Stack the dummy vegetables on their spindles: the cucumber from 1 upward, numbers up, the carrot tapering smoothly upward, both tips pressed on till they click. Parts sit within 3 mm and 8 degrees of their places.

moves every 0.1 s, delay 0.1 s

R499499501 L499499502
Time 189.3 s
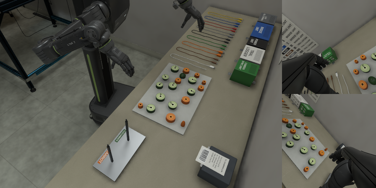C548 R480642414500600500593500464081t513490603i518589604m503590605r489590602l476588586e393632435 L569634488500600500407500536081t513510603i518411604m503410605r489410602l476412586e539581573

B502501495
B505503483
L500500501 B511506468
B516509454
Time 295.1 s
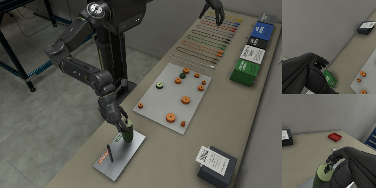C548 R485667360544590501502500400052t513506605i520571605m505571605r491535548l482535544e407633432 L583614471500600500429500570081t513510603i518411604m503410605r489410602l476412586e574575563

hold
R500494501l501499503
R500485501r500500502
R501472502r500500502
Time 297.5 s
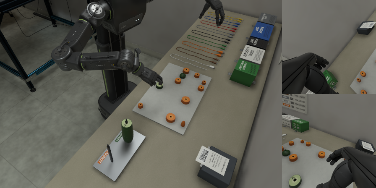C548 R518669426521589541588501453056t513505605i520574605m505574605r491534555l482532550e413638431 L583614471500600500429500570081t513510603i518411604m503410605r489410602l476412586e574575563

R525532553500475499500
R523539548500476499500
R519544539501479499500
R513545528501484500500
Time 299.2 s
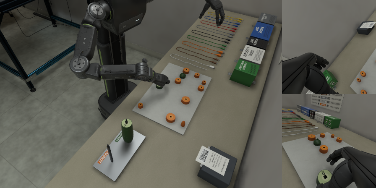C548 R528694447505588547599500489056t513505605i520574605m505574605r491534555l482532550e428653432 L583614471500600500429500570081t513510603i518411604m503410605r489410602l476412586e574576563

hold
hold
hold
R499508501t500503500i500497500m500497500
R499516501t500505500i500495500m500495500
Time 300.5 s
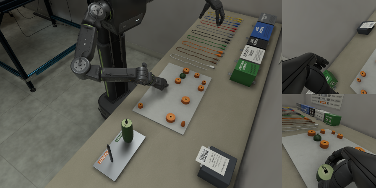C548 R528700447505588547599500489038t513513605i520562605m505563606r491534555l482532550e428656433 L583614471500600500429500570081t513510603i518411604m503410605r489410602l476412586e574576563

Rt501511498i499497499m500496498r500501498l500501499
Rt501516497i499496499m500494498r500500497l501500498
Rt501514498i499494499l501500498
Rt501514498i499493499m500493499r500500498l501500498
Rr500500498l501500498
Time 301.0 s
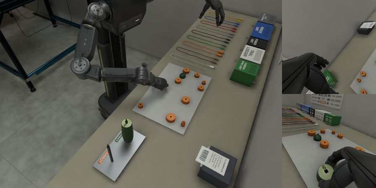C548 R528700447505588547599500489036t513514604i520562605m505563605r491534553l482533548e428656433 L583614471500600500429500570081t513510603i518411604m503410605r489410602l476412586e574576563

R500498501r500500498
R500494501t500514498r500500498l500500498
R499487501
R499475500r500500498l500500498
R498463498499502500500
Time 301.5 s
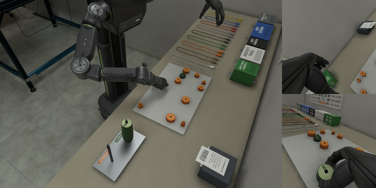C548 R528699447505588547599500489035t512514604i520562605m506563606r492534550l482533545e428655433 L583614471500600500429500570081t513510603i518411604m503410605r489410602l476412586e574576563

R494452490499507499500
R488447480500513500500
R482450468500518500500m499492498r500501499l500501499
R478456459501521500500
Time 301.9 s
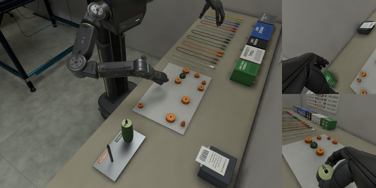C548 R526686444508589546599500483035t512514604i520562605m506563606r492533549l482533544e425650431 L583614471500600500429500570081t513510603i518411604m503410605r489410602l476412586e574576563

R476463454500523500500
R476467453500524500500
R476470454500524500500
R477472456500524500500r500501499l500501500
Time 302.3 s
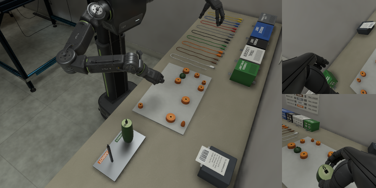C548 R519673430519588543591500460035t512514604i520562605m505562606r492534548l482534543e416642430 L583614471500600500429500570081t513510603i518411604m503410605r489410602l476412586e574576563

R477474457500524500500
R477475458500524500500
R477477458500524500500
R477478458499524500500e485484504
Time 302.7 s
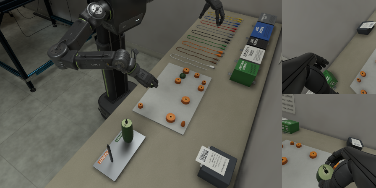C548 R512665415529588537578500437035t512514604i520562605m505562606r492535547l482535543e408636432 L583614471500600500429500570081t513510603i518411604m503410605r489410602l476412586e574576563

R477480457499525500500
R477482456499525500500
R477483455500525500500
R476485454500524500500
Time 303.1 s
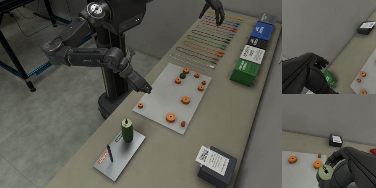C548 R505658401538588527558500418035t512514604i520562605m505562606r492535547l482535543e404631433 L583614471500600500429500570081t513510603i518411604m503410605r489410602l476412586e574576563

R475487452499524500500
R474489449499524500500
R472491446499524500500
R471494444499524500500
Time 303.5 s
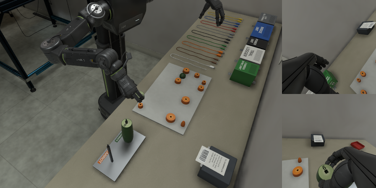C548 R498654385544588516534500406035t512514604i520562605m505562606r492535547l482535543e403629433 L583614471500600500429500570081t513510603i518411604m503410605r489410602l476412586e574576563

R472497446499521500500
R475500451499518500500
R481503462499512500500
R487506474
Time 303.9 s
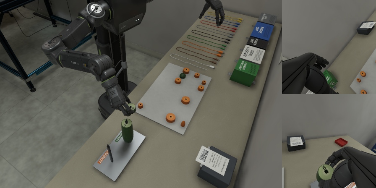C548 R489653367547588506511500401035t512514604i520562605m505562606r492535547l482535543e405630432 L583614470500600500429500570081t513510603i518411604m503410605r489410602l476412586e574576563

R492505485
hold
hold
hold
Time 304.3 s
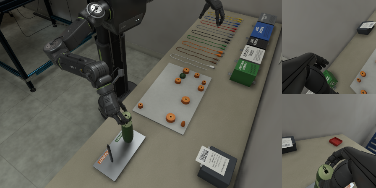C548 R485655360547588503506500400035t512514604i520562605m505562606r492535547l482535543e407631432 L583614470500600500429500570081t513510603i518411604m503410605r489410602l476412586e574576563

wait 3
R500499502
R501499503
hold
hold
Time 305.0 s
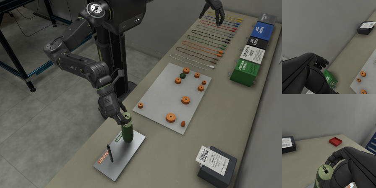C548 R485655360547588502506500400035t512514604i520562605m505562606r492535547l482535543e407631432 L583614470500600500429500570081t513510603i518411604m503410605r489410602l476412586e574576563

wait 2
R500500501500501502500
R500501500499501503500
R500504500
R500506501499500502500
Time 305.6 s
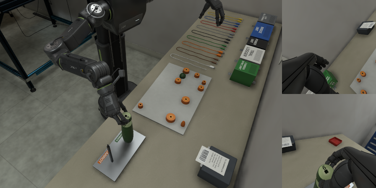C548 R485655360546589502505500400035t512514604i520562605m505562606r492535547l482535543e407631431 L583614471500600500429500570081t513510603i518411604m503410605r489410602l476412586e574576563

R500508502
R500509502
R500511502
R499511501
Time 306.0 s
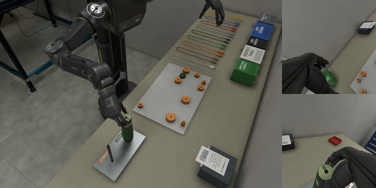C548 R485658360544590501505499400035t512514604i520562605m505562606r492535547l482535543e407632431 L583614470500600500429500570081t513510603i518411604m503410605r489410602l476412586e574576563

R499511501
R500509501
R500506502
hold
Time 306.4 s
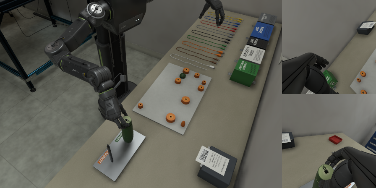C548 R485662359544590501505499400035t512514604i520562605m505562606r492535547l482535543e407633432 L583614470500600500429500570081t513510603i518411604m503410605r489410602l476412586e574576563

hold
Rt499514498m501493498r499501500
hold
hold
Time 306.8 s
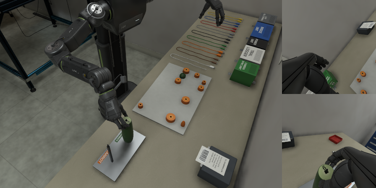C548 R485663359544590501505499400035t512514605i520562605m505562606r492535547l482535543e407633432 L583614470500600500429500570081t513510603i518411604m503410605r489410602l476412586e574576563

Rt500507499i500497499m500496499
Rt501500500i499500500m499500500r501500500
Rt501499500i500501500m499501500
Rt500499500i500502500m500502500
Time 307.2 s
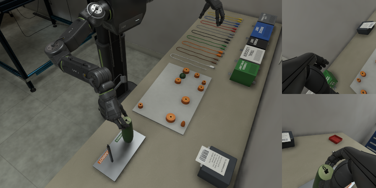C548 R485662360544590501505499400037t512513605i520562605m505563606r491536547l482535543e407633432 L583614471500600500429500570081t513510603i518411604m503410605r489410602l476412586e574576563

Rt500498500i500502500m500502500
Rt500497500i500503500m500503500
Rt500493500i500509500m500508500r500498502l500500501
Rt500489500i500513500m500513500r499499503l500498504
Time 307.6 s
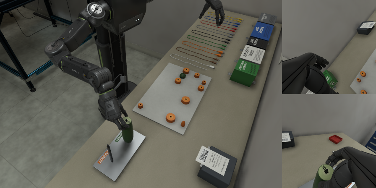C548 R485663360544590501505499400043t512510605i520565605m505566606r492536547l482535543e407633432 L583614471500600500429500570081t513510603i518411604m503410605r489410602l476412586e574576563

Rt500492500l500499503
Rr500499505
Rt501499500l500500501
Rr500499504l500500501
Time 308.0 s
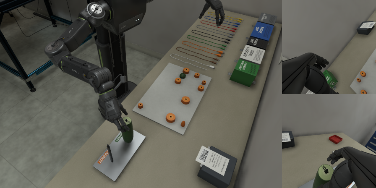C548 R485663360544590501505499400064t512501605i520577605m505578606r492534552l482534546e407633432 L583614471500600500429500570081t513510603i518411604m503410605r489410602l476412586e574576563

R500494501l500500501
R500485501m500499500l500500501e502493498
R504475504500499500500l501500501e505493497
R512467509500497500500l501500501
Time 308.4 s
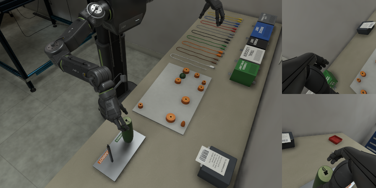C548 R485660359544590501505499400064t513501605i520577605m505578606r492533555l481533548e407632432 L583614470500600500429500570081t513510603i518411604m503410605r489410602l476412586e574576563

R526470518500492500500l500500501
R542482526500486500500l500500501
R552496532500480500500l500500501
R555507533500477499500
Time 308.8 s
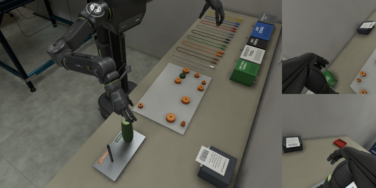C548 R494653365544590506515499401064t513501605i520577605m505577606r491533555l482533549e411631430 L583614471500600500429500570081t513510603i518411604m503410605r489410602l476412586e574575563

R553515532501475499500
R550520530501475499500
R547523529501474499500
R545527527500474499500e532514496
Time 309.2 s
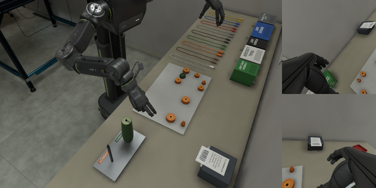C548 R511658375541589518541500409064t513501605i520577605m505577606r491533555l482533549e420635428 L583614470500600500429500570081t513510603i518411604m503410605r489410602l476412586e574575563

R544530526500474499500
R543533525500475499500
R542538525500475499500
R540544524501475499500
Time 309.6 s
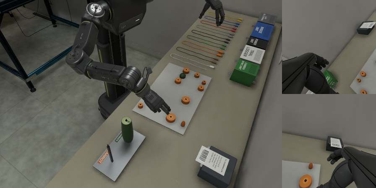C548 R525668383535589530565500424064t513501605i520577605m505577606r491533555l482533549e430640427 L583614471500600500429500570081t513510603i518411604m503410605r489410602l476412586e574576563

R536549522501476499500
R529553518500479499500
R519551513500484499500
R511543508499490500500
